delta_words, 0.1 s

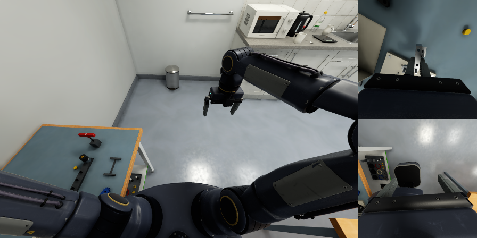R 173 403 362, 0 100 0, 100 0 8, 110. L -609 618 -97, 0 100 1, -36 -1 93, 14. Base. Camera 680, 0 78 63, 100 0 0

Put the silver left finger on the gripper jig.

R right 1 tipaway 0 L right 53 up 2 near 19 cw 13 tipright 1 close 14 B500500500
